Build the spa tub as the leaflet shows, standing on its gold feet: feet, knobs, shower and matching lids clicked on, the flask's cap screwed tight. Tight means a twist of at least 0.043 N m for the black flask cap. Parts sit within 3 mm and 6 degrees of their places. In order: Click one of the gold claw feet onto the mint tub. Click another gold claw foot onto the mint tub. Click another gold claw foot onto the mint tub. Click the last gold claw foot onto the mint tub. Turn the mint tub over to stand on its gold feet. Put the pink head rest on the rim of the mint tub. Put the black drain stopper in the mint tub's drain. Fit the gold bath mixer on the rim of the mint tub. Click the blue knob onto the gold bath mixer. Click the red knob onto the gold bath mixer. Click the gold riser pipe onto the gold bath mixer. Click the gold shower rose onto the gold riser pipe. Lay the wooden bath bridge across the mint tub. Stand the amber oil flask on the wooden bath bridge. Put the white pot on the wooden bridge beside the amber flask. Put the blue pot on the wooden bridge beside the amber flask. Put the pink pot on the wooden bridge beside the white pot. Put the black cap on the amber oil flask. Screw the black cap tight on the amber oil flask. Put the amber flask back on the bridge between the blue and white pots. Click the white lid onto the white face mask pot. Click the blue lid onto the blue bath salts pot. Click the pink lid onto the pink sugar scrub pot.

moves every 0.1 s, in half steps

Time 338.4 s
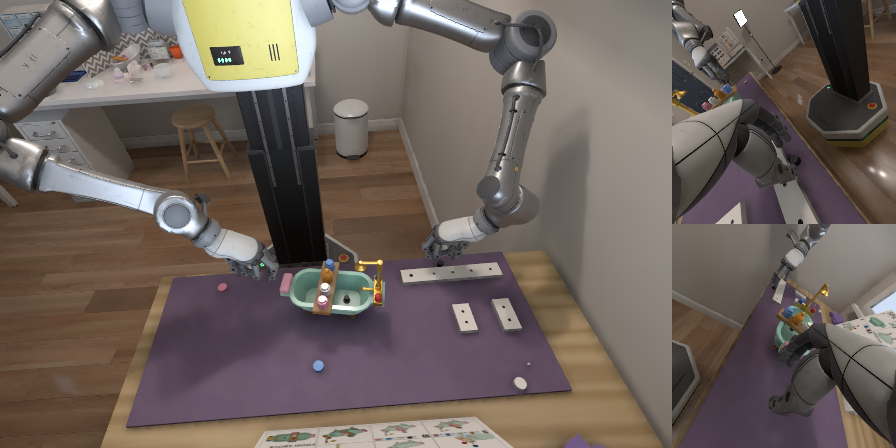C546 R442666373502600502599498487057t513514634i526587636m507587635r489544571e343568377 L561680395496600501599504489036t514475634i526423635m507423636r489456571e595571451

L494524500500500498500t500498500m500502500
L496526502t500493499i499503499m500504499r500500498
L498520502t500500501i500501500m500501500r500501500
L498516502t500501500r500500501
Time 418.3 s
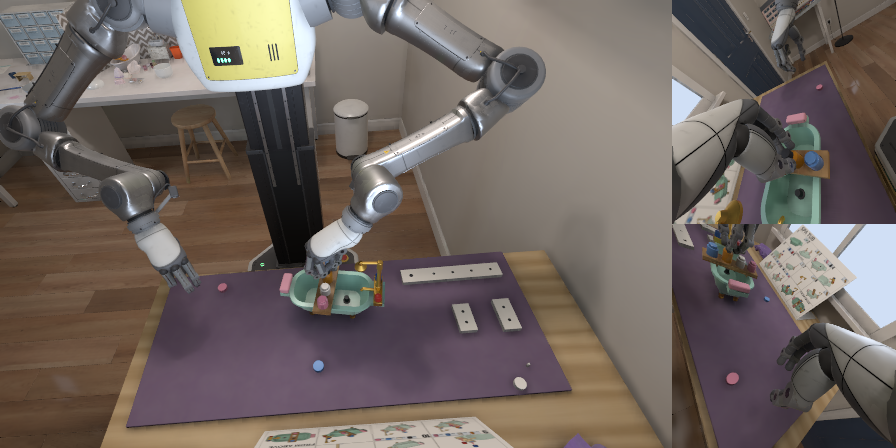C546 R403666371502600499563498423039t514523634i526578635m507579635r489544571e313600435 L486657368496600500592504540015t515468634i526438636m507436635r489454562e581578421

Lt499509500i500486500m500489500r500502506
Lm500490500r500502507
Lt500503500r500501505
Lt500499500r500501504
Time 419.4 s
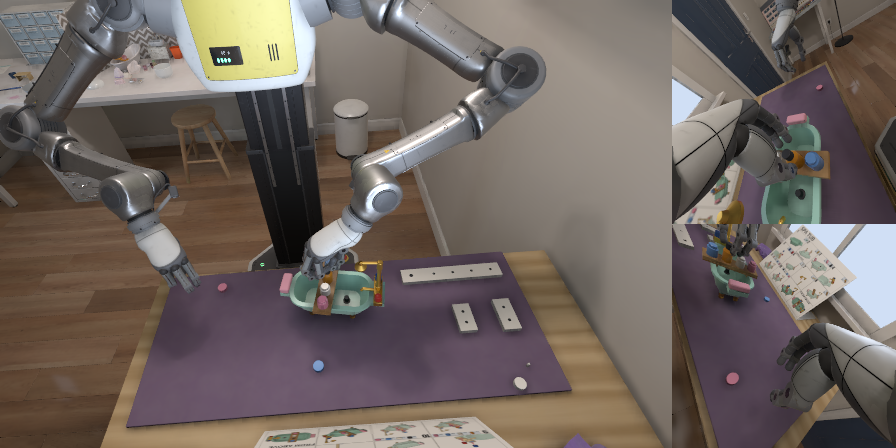C546 R403666371502600499563498423039t514523634i526578635m507579635r489544571e313600435 L486657368496600500592504540033t515474634i526425636m507424635r489457571e581578421

L502472502
L500472502
L500482502
hold
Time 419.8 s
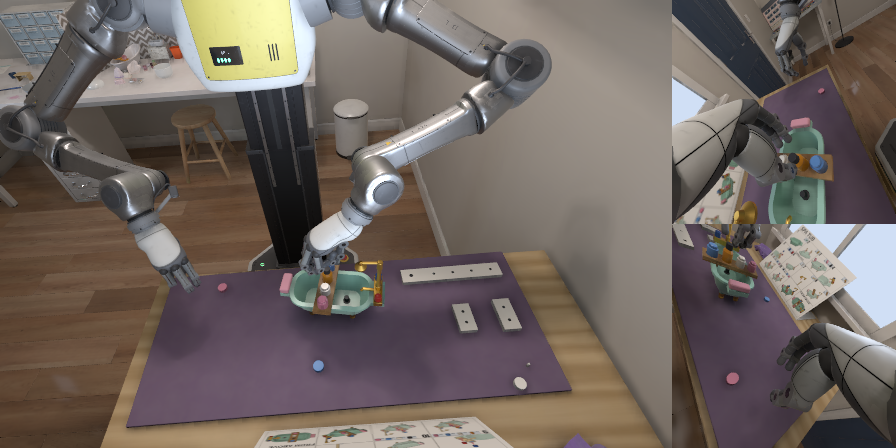C546 R403666371502600499563498423039t514523634i526578635m507579635r489544571e313600435 L486652368496600500592504540033t515474634i526425636m507424635r489457571e583575421

L500498502
hold
Li499499500
Lt499505501i499492501m499507496
Lt497517502i496479502m498522481
Lt495529500i495474501m499526464
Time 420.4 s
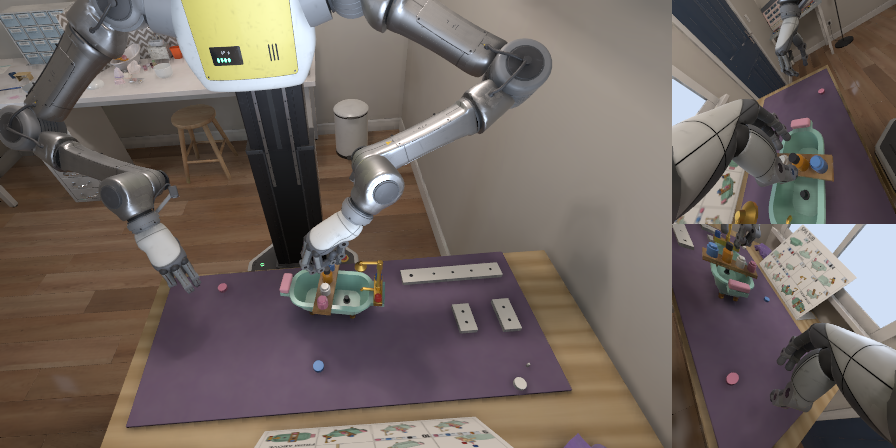C546 R403666371502600499563498423039t514523634i526578635m507579635r489544571e313600435 L486652368496600500592504540039t513480635i525416637m506434629r489457571e583575421

Lt495529498i494473498m501519456
Lt497520497i494483496
Lm501501483
Lm500500493
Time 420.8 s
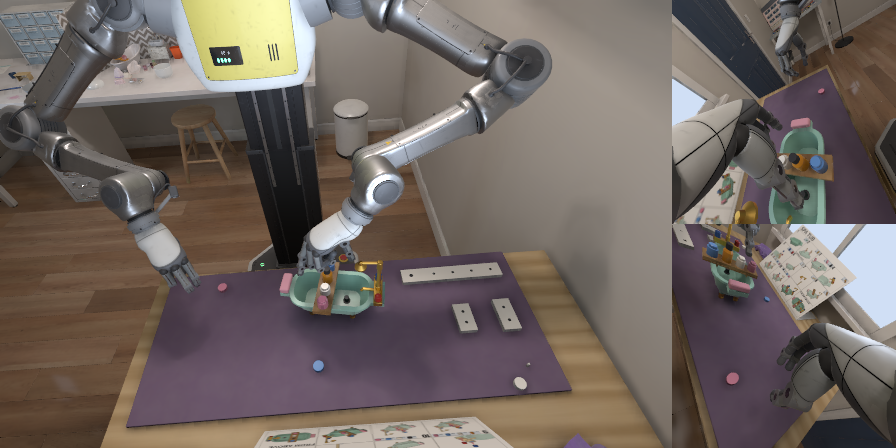C546 R403666371502600499563498423039t514523634i526578635m507579635r489544571e313600435 L486652368496600500592504540072t509509633i517389634m507453584r489457571e583575421

Lm500500496
hold
hold
L500488502t501495501i500508502
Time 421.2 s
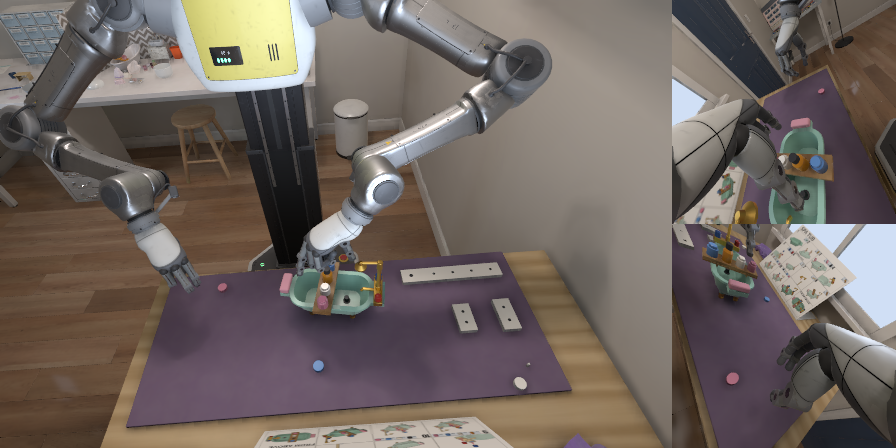C546 R403666371502600499563498423039t514523634i526578635m507579635r489544571e313600435 L486651368496600500592504540073t509510633i517388634m507453580r489457571e583575421

L500474502500498500500t501492501i499512502
L508460499500490500500t502490500i500514501
L519452493500482500500t502490500i500512498
R502498502 L542452481500474500500t502491499i500510495
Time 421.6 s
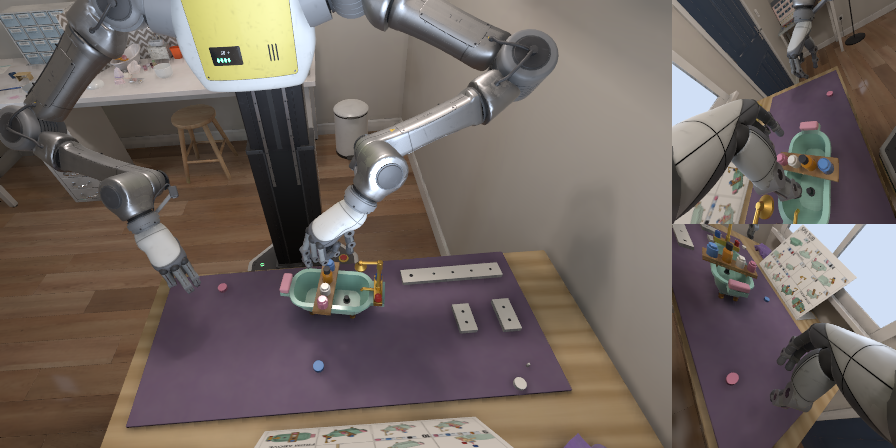C546 R403666371502600499563498423039t514523634i526578635m507579635r489544571e313600435 L489643367496600500588504548051t511497634i516406634m507453580r489457571e585572423

L563454469500468500500t502490496i500509492
L582464458500466500500t502490493i500509491
L590476453500466500500t502490490i500509493
L594486451500468498500t502490492e518468524
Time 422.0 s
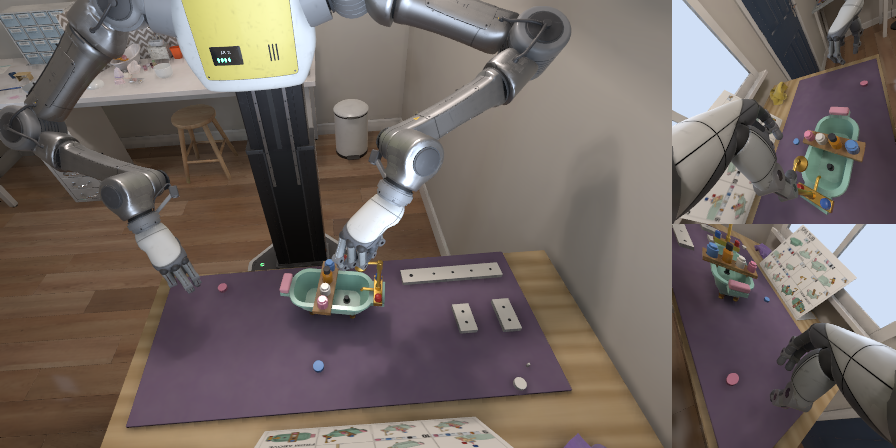C546 R403666371502600499563498423039t514523634i526578635m507579635r489544571e313600435 L507636357496600500573503569032t514484625i516419624m507453580r489457571e591565430

L596496451500468498500t502490495e516470521
L596502451498470500500i500504499
L596506451498470498500t499504504m500500499
L596512453500470498500t499502503i501506498m500500497r500499497
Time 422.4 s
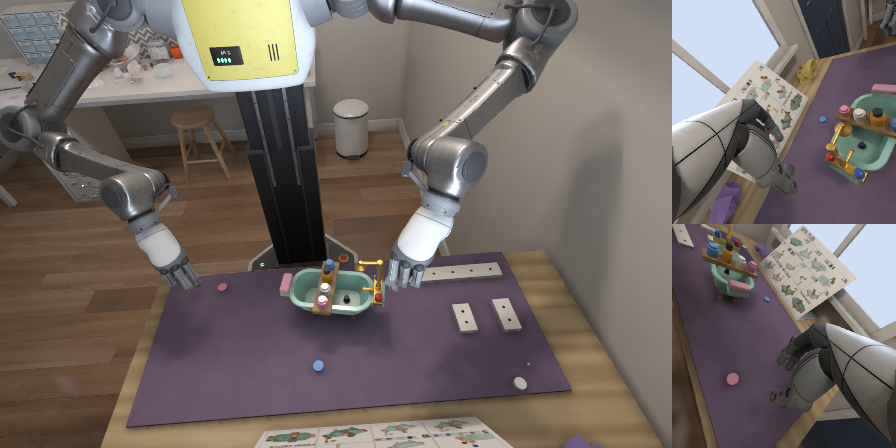C546 R403666371502600499563498423039t514523634i526578635m507579635r489544571e313600435 L528637346497600499555503583026t514480625i517423623m507453580r489457571e594560435

L596516451500470498500t499504499i500501500m501500500r500500501
L596522451498470498500t501498497m500500501r500500501
L592526451498470498500
L590532451498470498500t501497499
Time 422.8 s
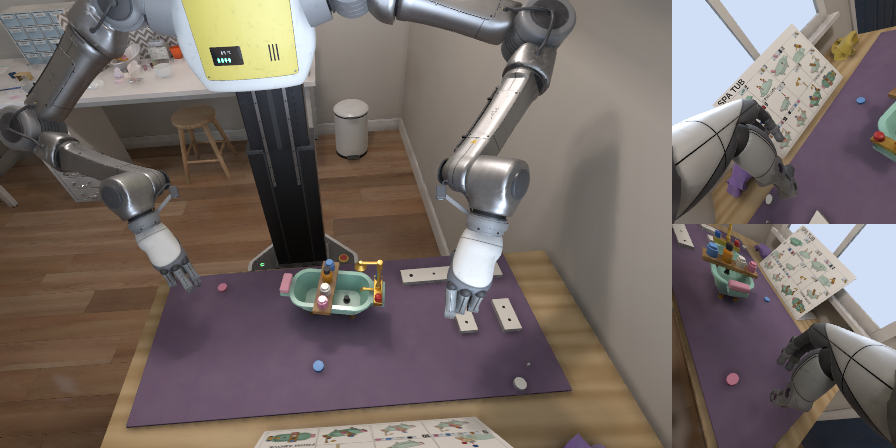C546 R403666371502600499563498423039t514523634i526578635m507579635r489544571e313600435 L549642335497600499535502593025t515479622i517424623m507453580r489457571e594561435

L590534453498470498500i500501500
L588542455498470498500t500496499i500504499m500500498r500500498
L586546457498470498500t500497500i500500501m500500501r499500500
L582554458498470498500i500501500m500501500r500500499
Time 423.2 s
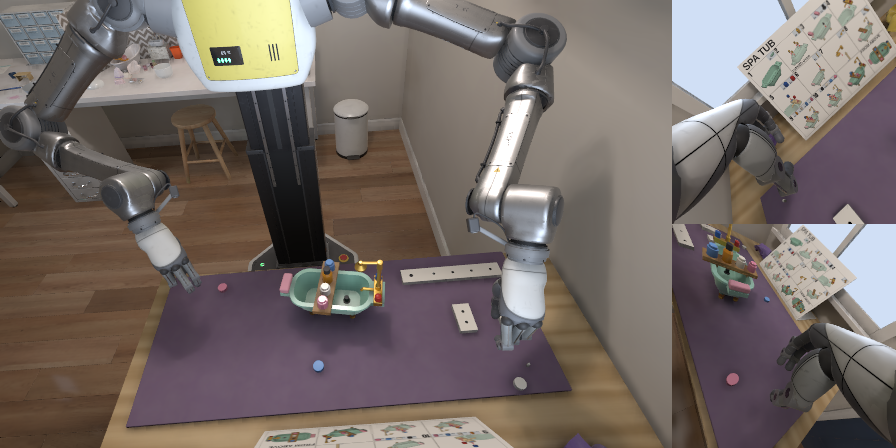C546 R403666371502600499563498423039t514523634i526578635m507579635r489544571e313600435 L568652325497600498514502599020t515475622i517425623m507453580r489457571e591568432

L577560460498470498500i500498501m500500501r500500501
L569572465500468498500
L557580468498466496500
L540584477498468496500
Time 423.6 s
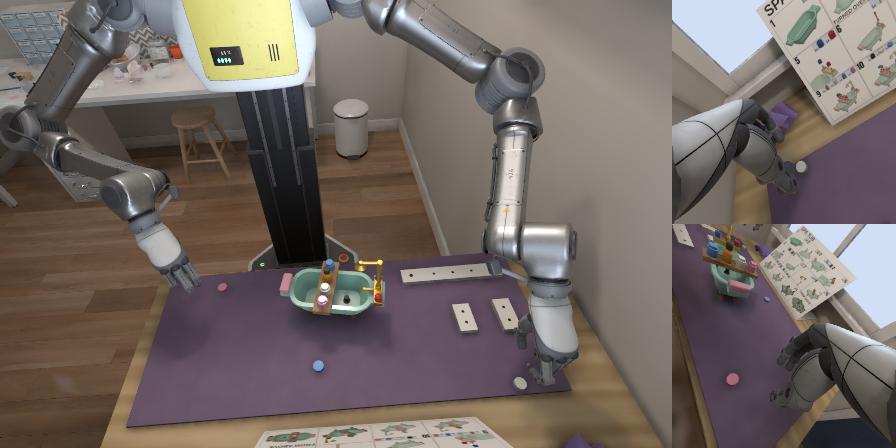C546 R403666371502600499563498422039t514523634i526578635m507579635r489544571e313600435 L583668317498600498490502599020t515475622i517424624m507453580r489457571e583581426

L525582486498472496500e442570469
L510566495498480496500e450556476
L500550500498488498500
L496534502
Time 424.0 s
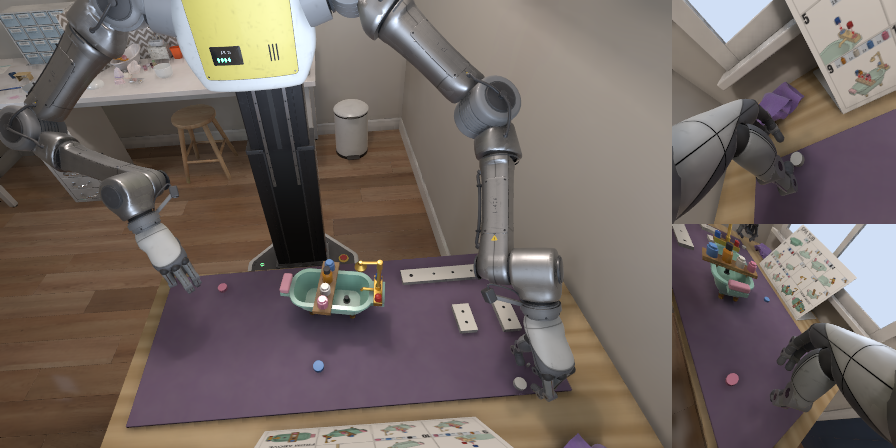C546 R403666371502600499563498423039t514523634i526578635m507579635r489544571e313600435 L586681316499600497477502597020t515475622i517424624m507453580r489457571e573592421

L496522502
L498512502
L498506502500500498500
L498502500
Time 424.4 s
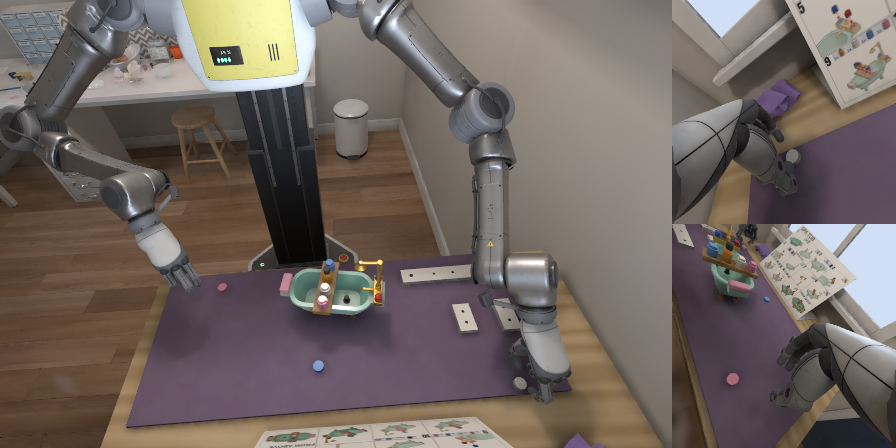C546 R403666371502600499563498423039t514523634i526578635m507579635r489544571e313600435 L586684316500600497477502597020t515475622i517424624m507453580r489457571e571594420

hold
hold
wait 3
L496496504
hold
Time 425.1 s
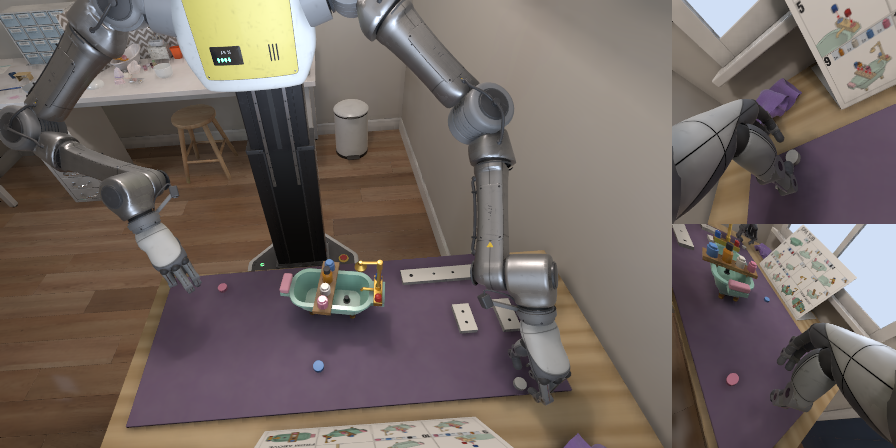C546 R403666371502600499563498423039t514523634i526578635m507579635r489544571e313600435 L586684315500600497477503597020t515475622i517424624m507453580r489457571e570595420

hold
hold
L500510502
L500524502
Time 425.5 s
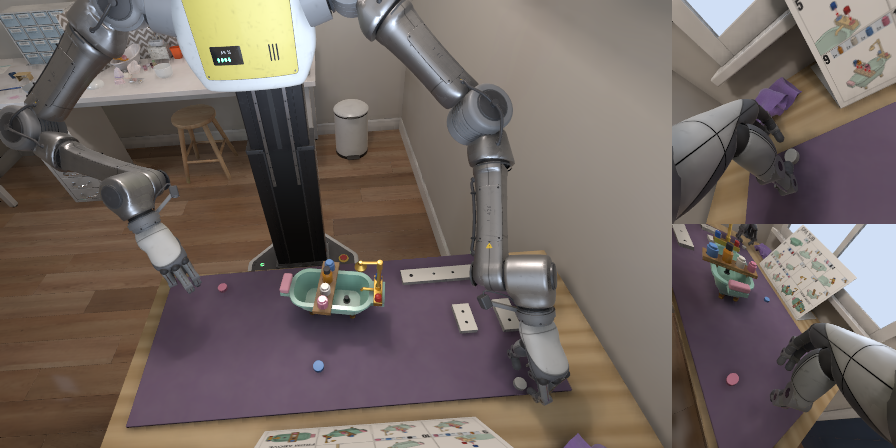C546 R403666371502600499563498423039t514523634i526578635m507579635r489544571e313600435 L586686316500600497477502597020t515475622i517424624m507453580r489457571e570595420

L498526502
L498520502
L498514504
L500508504
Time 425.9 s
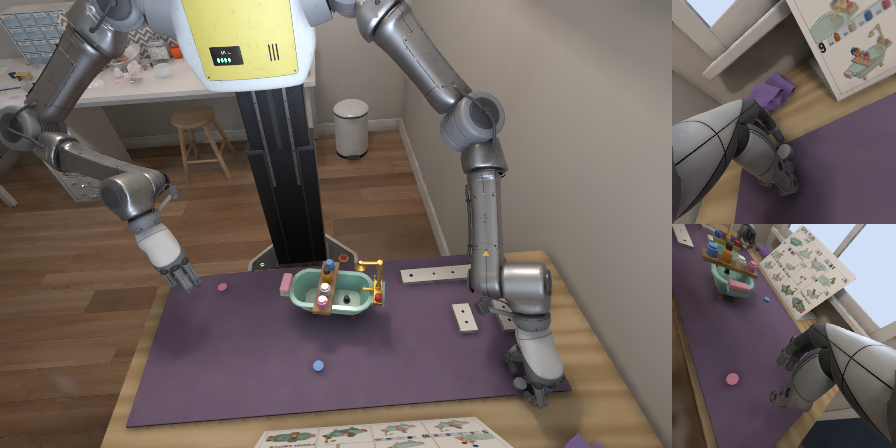C546 R403666371502600499563498423039t514523634i526578635m507579635r489544571e313600435 L586691316500600497477502597020t515475622i517424624m507453580r489457571e566598418

L498504502
hold
L498500502
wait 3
Lt500500501
hold
hold
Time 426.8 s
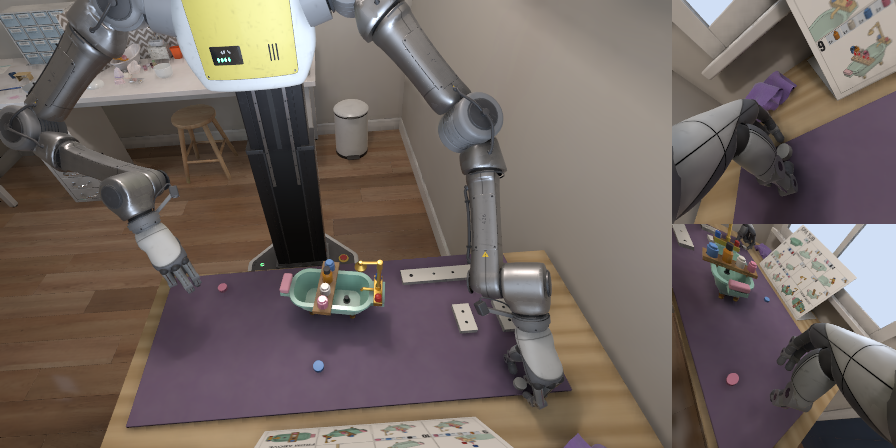C546 R403666371502600499563498423039t514523634i526578635m507579635r489544571e313600435 L586691316500600498477502597021t515475622i517424624m507453580r489457571e565598417

Lt500497501i500504500
Lt501495500i501505500
Li501506500
Lt501495500i501506500
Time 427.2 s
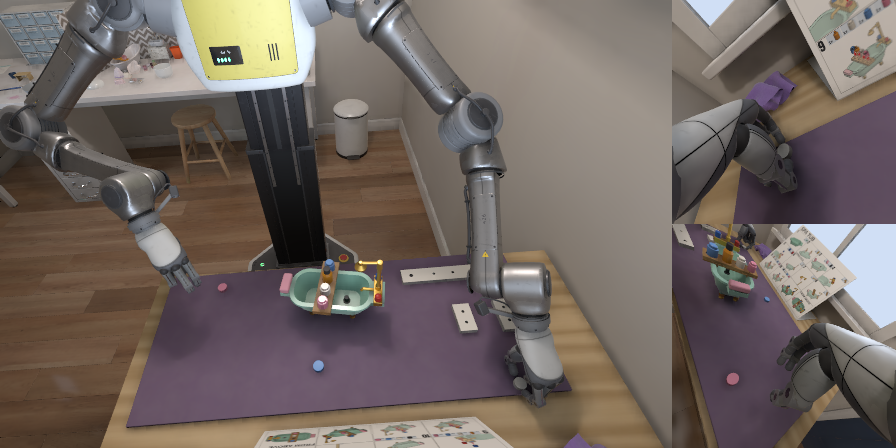C546 R403666371502600499563498423039t514523634i526578635m507579635r489544571e313600435 L586691315500600497477502597014t516471622i518428624m507453580r489457571e565598417

Lt501495500
Lt501495500i500506500
L498502506t501495500i501506500
Lt500499500i500502499
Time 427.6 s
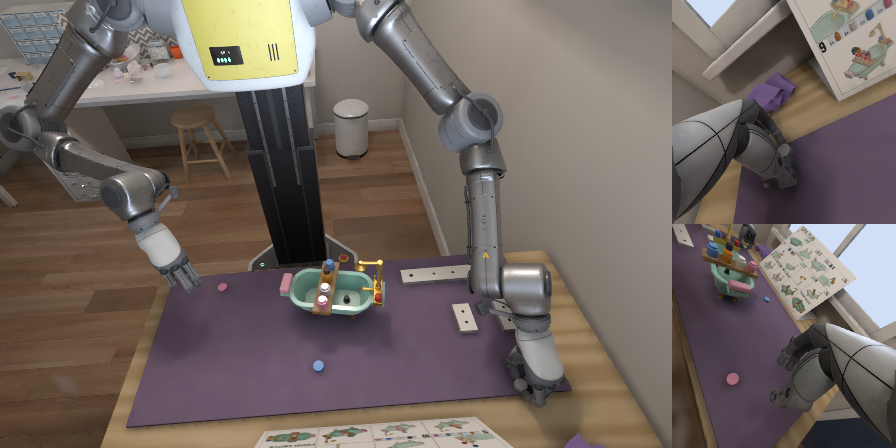C546 R403666371502600499563498422039t514523634i526578635m507579635r489544571e313600435 L586691315500600497477503597009t517467622i518430625m507453580r489457571e565598417

Lt500497499i501505498m500500499r500500499
Lt500496499i501507497m500500496r500500497
Lt500495499
Lt500495499m500500497r500500497
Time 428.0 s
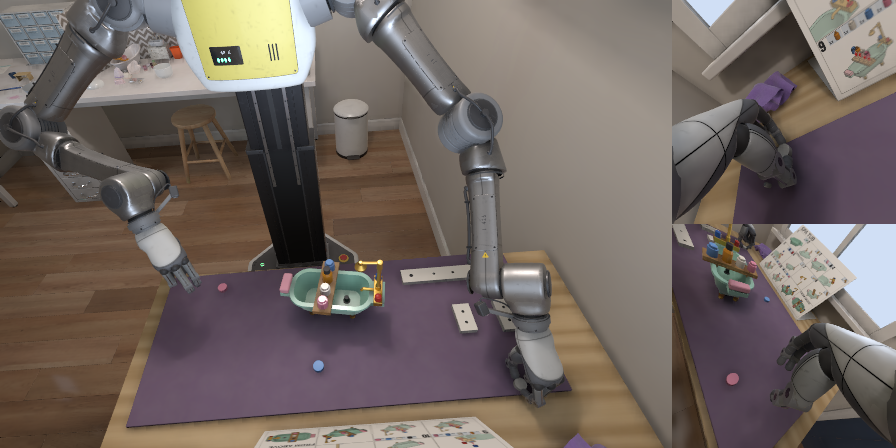C546 R403666371502600499563498423039t514523634i526578635m507579635r489544571e313600435 L586691315500600497477503597008t517467622i518431624m507453576r489456569e565598417

Lt500496499m500500497r500500497
Lt500496499m500500497r500500497
Lt500496499m500500497r500500497
L498498504t500496499m500500497r500499497
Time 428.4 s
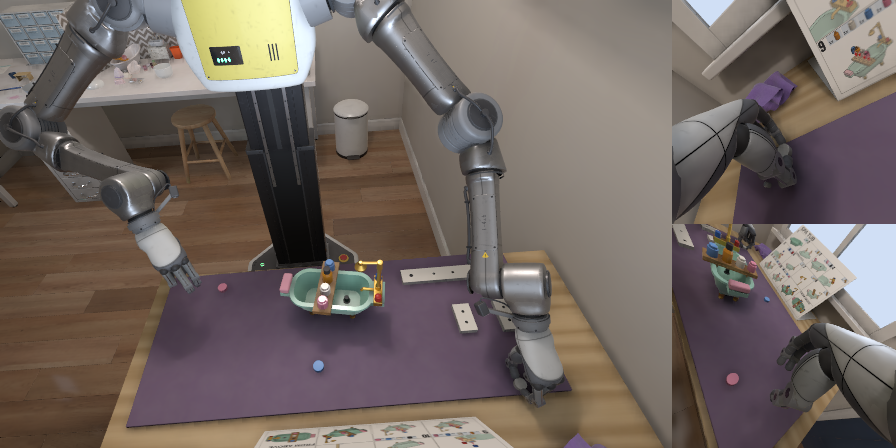C546 R403666371502600499563498423039t514523634i526578635m507579635r489544571e313600435 L586691315500600497477503597008t517467622i518431624m507453573r489456565e565598417

L498492506
L500482504t500496499m500499497r500499498
L500472502
L498458504
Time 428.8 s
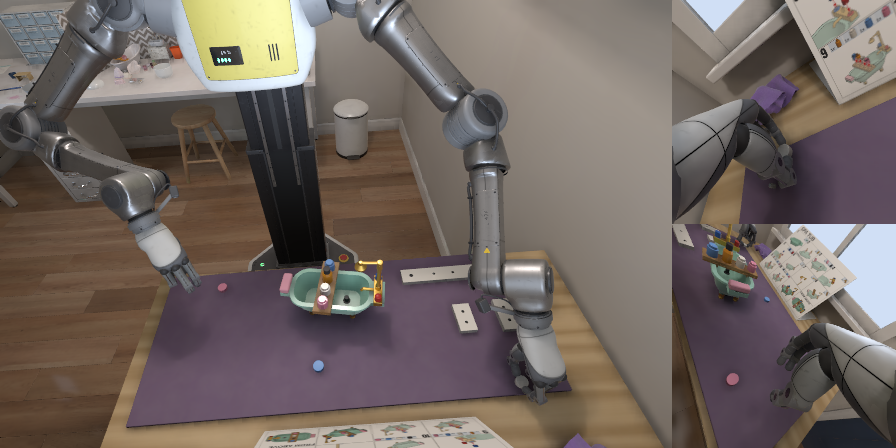C546 R403666371502600499563498423039t514523634i526578635m507579635r489544571e313600435 L586687315500600497477503597009t517467622i518432624m507452570r489455562e567597419

L498444504
L494428506500506500500
L487412507500518500500
L473406514500528500500e559424519
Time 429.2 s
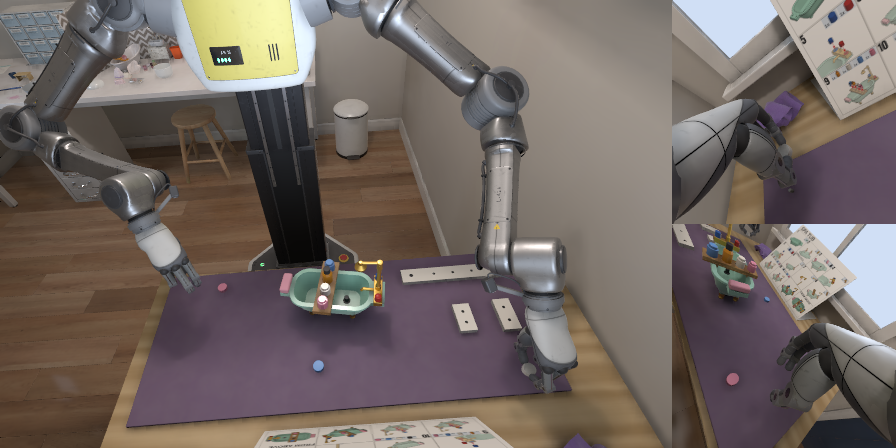C546 R403666371502600499563498423039t514523634i526578635m507579635r489544571e313600435 L585674316501600497483503598009t517467622i518432624m507452570r489455562e577589424

L452408522500534502500e555420518
L433420533502536502500e545426520
L421430538502534502500e535436517
R498500502 L412440541502534502500
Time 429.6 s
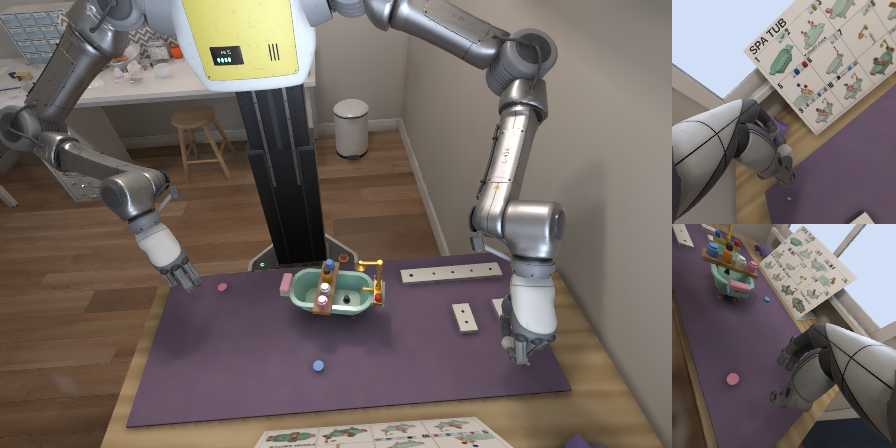C546 R403666371502600499563498423039t514523634i526578635m507579635r489544571e313600435 L569655323500600496510503599009t517467622i518432624m507452570r489455562e588574430

L408448541502534502500
L404456543502534502500
L402462544502532502500
L400464544502532502500
